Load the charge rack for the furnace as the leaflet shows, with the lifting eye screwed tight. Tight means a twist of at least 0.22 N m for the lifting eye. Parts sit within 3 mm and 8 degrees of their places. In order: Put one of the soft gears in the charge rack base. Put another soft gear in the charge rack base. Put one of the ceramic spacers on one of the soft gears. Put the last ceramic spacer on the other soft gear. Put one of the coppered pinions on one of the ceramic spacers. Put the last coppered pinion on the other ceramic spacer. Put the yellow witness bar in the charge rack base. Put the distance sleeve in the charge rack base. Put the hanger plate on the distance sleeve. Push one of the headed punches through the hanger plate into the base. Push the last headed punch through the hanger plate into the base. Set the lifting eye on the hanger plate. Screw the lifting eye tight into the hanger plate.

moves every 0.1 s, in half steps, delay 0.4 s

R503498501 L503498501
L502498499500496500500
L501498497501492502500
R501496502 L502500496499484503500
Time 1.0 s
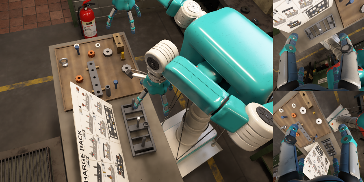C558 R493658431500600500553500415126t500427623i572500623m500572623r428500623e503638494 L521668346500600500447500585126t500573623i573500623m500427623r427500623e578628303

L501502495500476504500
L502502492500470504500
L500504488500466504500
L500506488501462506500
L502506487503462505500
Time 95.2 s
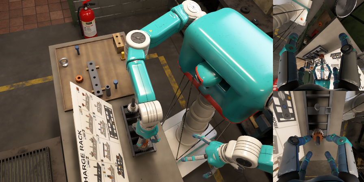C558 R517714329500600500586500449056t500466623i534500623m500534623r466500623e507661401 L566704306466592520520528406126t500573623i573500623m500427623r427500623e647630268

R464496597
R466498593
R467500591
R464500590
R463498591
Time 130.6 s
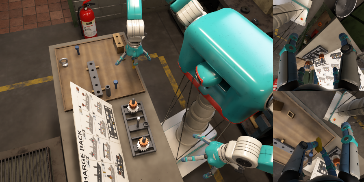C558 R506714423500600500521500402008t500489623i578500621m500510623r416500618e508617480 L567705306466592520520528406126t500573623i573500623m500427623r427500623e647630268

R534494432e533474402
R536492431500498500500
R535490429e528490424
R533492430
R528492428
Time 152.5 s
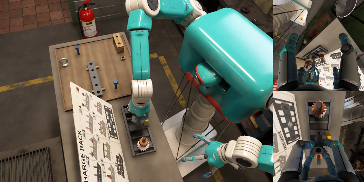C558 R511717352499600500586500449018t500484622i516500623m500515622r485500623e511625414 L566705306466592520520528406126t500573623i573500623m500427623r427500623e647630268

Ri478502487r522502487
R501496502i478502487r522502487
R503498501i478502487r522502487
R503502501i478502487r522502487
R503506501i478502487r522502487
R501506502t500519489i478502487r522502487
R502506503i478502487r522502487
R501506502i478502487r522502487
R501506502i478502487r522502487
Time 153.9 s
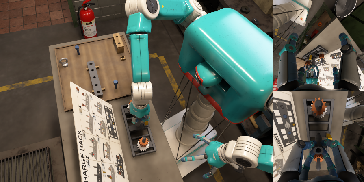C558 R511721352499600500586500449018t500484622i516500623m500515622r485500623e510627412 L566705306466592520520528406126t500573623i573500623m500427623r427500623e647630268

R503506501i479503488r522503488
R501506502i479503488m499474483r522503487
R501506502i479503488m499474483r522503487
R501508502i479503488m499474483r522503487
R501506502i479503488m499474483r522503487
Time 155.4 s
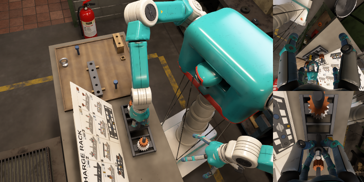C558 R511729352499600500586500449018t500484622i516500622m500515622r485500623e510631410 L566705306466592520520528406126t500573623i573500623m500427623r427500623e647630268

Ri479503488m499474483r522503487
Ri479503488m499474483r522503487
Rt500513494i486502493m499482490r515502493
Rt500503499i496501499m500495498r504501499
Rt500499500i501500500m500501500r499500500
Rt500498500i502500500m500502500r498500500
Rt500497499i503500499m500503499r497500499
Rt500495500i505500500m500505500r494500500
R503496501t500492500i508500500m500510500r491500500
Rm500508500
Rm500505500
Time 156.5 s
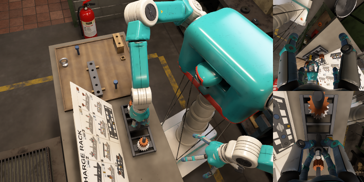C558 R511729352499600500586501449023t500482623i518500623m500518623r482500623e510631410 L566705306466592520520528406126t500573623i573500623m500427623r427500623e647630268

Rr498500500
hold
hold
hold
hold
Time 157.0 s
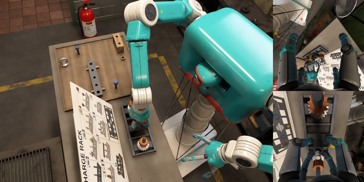C558 R511729352499600500586501449039t500474623i526500623m500526623r473500623e510631409 L566705306466592520520528406126t500573623i573500623m500427623r427500623e647630268

R500482500
R500464500502502499500
R501442502
R499428505t500498501i502500501m500502501r498500500
R486426524
R473434546t500496500i504500500m500504500r497500500
R458460568499498498500m500503500
R450484582500496500500t500497500i503500500m500503500r497500500
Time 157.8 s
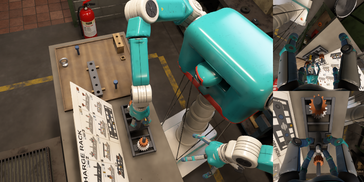C558 R511721352500600501586501448040t500474623i526500623m500526623r473500623e511626413 L566705306466592520520528406126t500573623i573500623m500427623r427500623e647630268

R448498590t500497500i504500500m500503500r497500500
R450502594500498500500t500496500i504500500m500504500r496500500
R451502591500496500500i504500500m500504500r496500500
R450500589t500497500i504500500m500504500r496500500
R448500586502498499500t500497500i504500500m500504500r496500500e481512583
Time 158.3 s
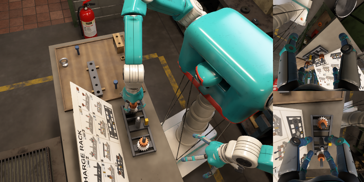C558 R502710365500600500586500449047t500470623i530500623m500530623r470500623e506620427 L566705306466592520519528406126t500573623i573500623m500427623r427500623e647630268

R446502582502498499500t500496500i504500500m500504500r496500500e479524584
R440504581t500496500i504500500m500504500r496500500e479536584
R433506580501498502500t500496500i504500500m500504500r496500500
R427508574t500496500i504500500m500504500r496500500
R423510567i504500500m500504500r496500500
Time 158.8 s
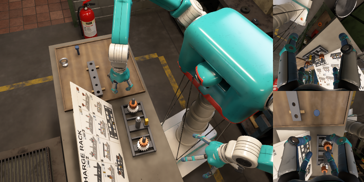C558 R489711389500600500587500451057t500465623i535500623m500535623r465500623e501620450 L566705306466592520519528406126t500573623i573500623m500427623r427500623e647630268

R419516563t500497500i504500500m500504500r496500500
R418522559500500500500t500496500i504500500m500504500r496500500
R435538547t500496500i504500500m500504500r496500500
R455552533t500496500i504500500m500504500r496500500
R475558517t500496500i504500500m500504500r496500500
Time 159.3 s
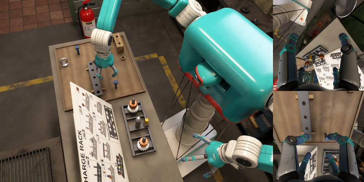C558 R468715411500600500588500453069t500459623i541500623m500541623r459500623e497630470 L567704306465592520519528406126t500573623i573500623m500427623r427500623e647630268

R491554505
R498546501
R500536500
R499526498
R500518500
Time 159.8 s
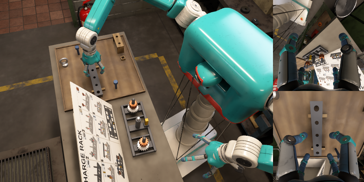C558 R454728420500600500588500453080t500453623i546500623m500547623r453500623e493639470 L566705306466592520520528406126t500573623i573500623m500427623r427500623e647630268

R501508497
R502502499
hold
R501498502
hold
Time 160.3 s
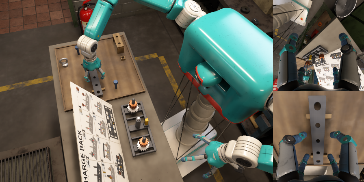C558 R454736420500600500588500453082t500452623i547500623m500547623r453500623e491643468 L566705306466592520520528406126t500573623i573500623m500427623r427500623e647630268

hold
R502500499t500501500
R500504500i498500500m500498500r501500500
R500508500i499500500m500499500
R499512503
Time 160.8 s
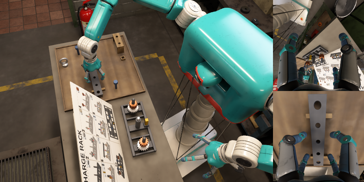C558 R454737420500600500588500453082t500452623i547500623m500548623r453500623e491643468 L566705306466592520520528406126t500573623i573500623m500427623r427500623e647630268

R502518503500498500500
R502520503i499500500m500499500r501500500
R501516502t500501500
R501510502
R500506500t500505500i493500500m500493500r507500500
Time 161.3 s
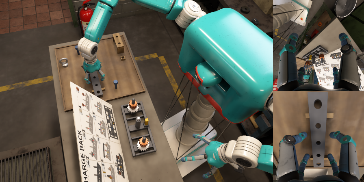C558 R454740420500600500588500453081t500453623i547500623m500547623r453500623e490645467 L566705306466592520520528406126t500573623i573500623m500427623r427500623e647630268

R500504500t500501500i499500500m500499500r501500500
R500500500498500501500i501500500m500501500
hold
hold
hold
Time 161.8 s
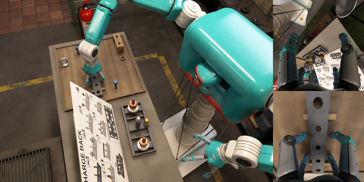C558 R454744420500600500589500454075t500455623i543500623m500544623r456500623e489647466 L566705306466592520520528406126t500573623i573500623m500427623r427500623e647630268

Ri499500500m500499500r501500500
R500494500t500506499i491500499m500491499r509500499
Rt500503500i497500500m500497500r503500500
Rt500505500i495500500m500495500r505500500
Rt500505500i495500500m500495500r505500500
Rt500505500m500495500
Rt500505500i495500500m500495500r505500500
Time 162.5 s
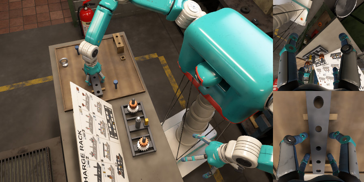C558 R453744420500600500589500454071t500457623i542500623m500542623r459500623e489647466 L566705306466592520520528406126t500573623i573500623m500427623r427500623e647630268

Rt500504500i500500501m500499500r505500500
Rt500505500i501500500m500501500r501500500
Rt500507498i487500497m500488497r511500497
Rt500518494i470500489m500471490r527500490
Rt500527488i458500479m500459480r539500480
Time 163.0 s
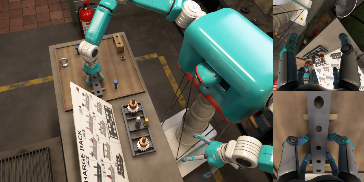C558 R453744420500600500589500454059t500465623i538500624m500538623r465500623e489647466 L566705306466592520520528406126t500573623i573500623m500427623r427500623e647630268

Rt500527487i460500478m500460479r539500479
Ri461500479
Rt500526488
hold
Rm500461480
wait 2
R500490500
R500486500
R502480499
R502476499
R502474499
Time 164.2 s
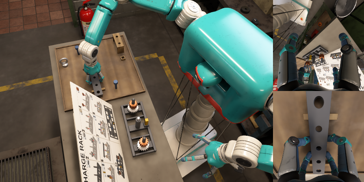C558 R453745420500600500589500454053t500468622i534500623m500534622r468500622e489647466 L566705306466592520520528406126t500573623i573500623m500427623r427500623e647630268

R502470499
R502470499
R502474499
R503482501
R500486500
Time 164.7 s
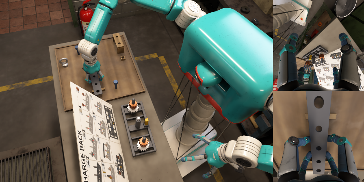C558 R453741420500600500589500454053t500468622i534500623m500534622r468500622e490646467 L566705306466592520520528406126t500573623i573500623m500427623r427500623e647630268

hold
hold
R503492501
hold
hold
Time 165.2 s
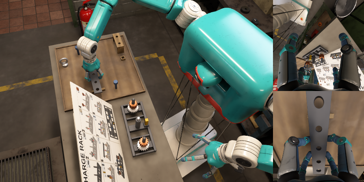C558 R453737420500600500589500453053t500468622i534500623m500534622r468500622e491644468 L566705306466592520520528406126t500573623i573500623m500427623r427500623e647630268

hold
R503482501i461501479m501461479r538501479
R503468501i461501479m501461479r538501479
R505452497i461501479m501461479r538501479
R510442497i461501479m501461480r538501480
R523436496i461501479m501461480r538501480
R540438493502502499500i461501479m501461480r538501480
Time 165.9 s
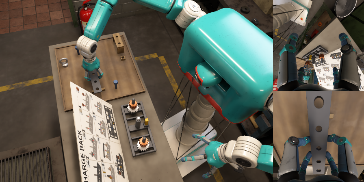C558 R453735420500600500589500454053t500468622i534500623m500534622r468500622e491642468 L566705306466592520520528406126t500573623i573500623m500427623r427500623e647630268

R554446490i461502479m501461479r538502479e515476521
R564456486500502500500i461502479m501461480r538502480
R565466485500502500500i461502479m501461480r537502480
R567468480500502500500i461502479m501461480r537502480
R564472475500502500500i461502479m501461480r538502480
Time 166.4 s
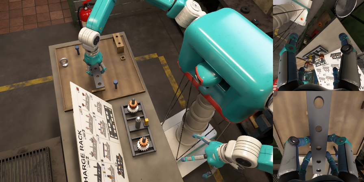C558 R459722418500600500588500453052t500468622i534500623m500534622r468500622e494636472 L566705306466592520520528406126t500573623i573500623m500427623r427500623e647630268

R562474467500502500500i461502479m501461480r538502480
R558478460i461502479m501461480r538502480
R554480453499502498500i461502479m501461480r537502480
R548486447i461502479m501461480r537502480
R545488442500502500500i461502479m501461480r537502480
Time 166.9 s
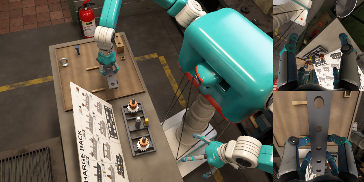C558 R476715412500600500587501451052t500468622i534500623m500534622r468500622e497631475 L566705306466592520520528406126t500573623i573500623m500427623r427500623e647630268

R542486437i461502479m501461480r537502480e500482436
R537484432i461502479m501461480r537502480
R534486432i461502479m501461480r537502480 L503498501
R533492433i461502479m501461480r537502480
R533494433t500525489i461502479m501461480r537502480
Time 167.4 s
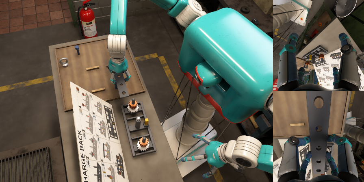C558 R489712398500600500586500450052t500468622i534500623m500534622r468500622e497627464 L566705306466592520520528406126t500573623i573500623m500427623r427500623e647630268

R532494435i461502479m502461480r537502480
R532492435i461502479m502462480r537502480
R529492435i461502479m502462480r537502480
R528492433i461502479m502462480r537502480
R528490433499502498500i461502479m502462480r537502480
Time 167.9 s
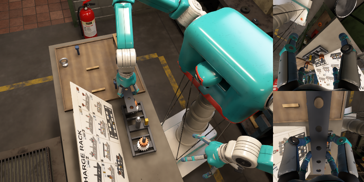C558 R498711378500600500586500450052t500468622i534500623m500534622r468500622e498625443 L566705306466592520520528406126t500573623i573500623m500427623r427500623e647630268

R530490436i461502479m502462480r537502480
R530494444i461502479m502462480r537502480
R529502453498500501500i461502479m502462480r537502480
R524508465i461503479m502462480r537503480
R514512480i461503479m502462480r537503480
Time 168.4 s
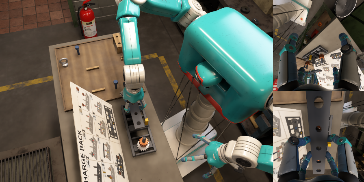C558 R505711362501600500586499449052t500468622i534500623m500534622r468500622e501627429 L566705306466592520520528406126t500573623i573500623m500427623r427500623e647630268

R505514493i461503479m502462480r537503480
R502512499i461503479m502462480r537503480
R503508501i461503479m502462480r537503480
R503502501i461503479m502462480r537503480
R503498501i461503479m502462480r537503480
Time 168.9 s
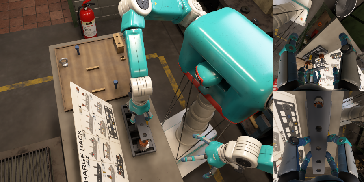C558 R510715352501600500586499449052t500468622i534500623m500534622r468500622e504631418 L566705306466592520520528406126t500573623i573500623m500427623r427500623e647630268

Ri461503479m502462480r537503480
Ri461503479m502462480r537503480
Ri461503479m502462480r537503480
Ri461503479m502462480r537503480
Ri461503479m502462480r537503480
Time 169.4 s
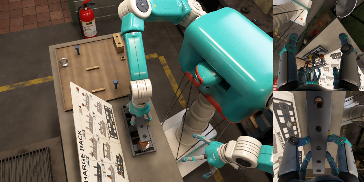C558 R511717352501600500586499449052t500468622i534500623m500534622r468500622e504632417 L566705306466592520520528406126t500573623i573500623m500427623r427500623e647630268

Ri461503478m502462479r537503479
Ri461503478m502462479r537503479
R504492502i461503478m502462479r537503479
Ri461503479m502462480r537503480
Ri461503479m502462480r537503480
R501494502i461503479m502462480r537503480
Ri461503479m502462480r537503480
Ri461503479m502462480r537503480e505494497
R501494502i461503479m502462480r537503480
R503496501i461503479m502462480r537503480
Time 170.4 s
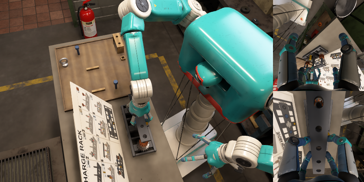C558 R511717352501600500586499449052t500468622i533500622m500534622r468500622e504632417 L566705306466592520520528406126t500573623i573500623m500427623r427500623e647630268

R501500502i461503479m502462480r537503480
R501504502i461503479m502462480r537503480
R503504501i461503479m502462480r537503480
R503504501i461503479m502462480r537503480
R501504502i461503479m502462480r537503480
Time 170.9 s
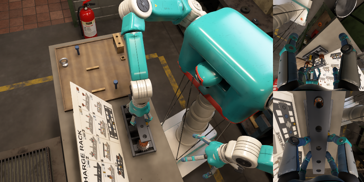C558 R511718352501600500586499449052t500468622i533500622m500534622r468500622e504632417 L566705306466592520520528406126t500573623i573500623m500427623r427500623e647630268

R501504502i461503479m502462480r537503480
R503502501i461503479m502462480r537503480
R503504501i461503479m502462480r537503480
R503504501i461503479m502462480r537503480
R502504499i461503479m502462480r537503480
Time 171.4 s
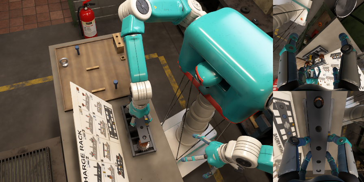C558 R511721352501600500586499449052t500468622i533500622m500534622r468500622e504633416 L566705306466592520520528406126t500573623i573500623m500427623r427500623e647630268

R502504499i461503479m502462480r537503480
R501504502i461503479m502462480r537503480
R501504502i461503479m502462480r537503480
R503504501i461503479m502462480r537503480
R503502501i461503479m502462480r537503480
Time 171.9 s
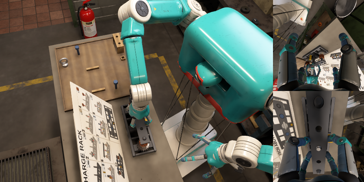C558 R511724351501600500586499449052t500468622i533500622m500534622r468500622e504635415 L566705306466592520520528406126t500573623i573500623m500427623r427500623e647630268

R501494502i461503479m502462480r537503480
Rt500524490i461503479m502462480r537503480
R503494501i461503479m502462480r537503480
Ri461503479m502462480r537503480
Ri461503478m502462479r537503480
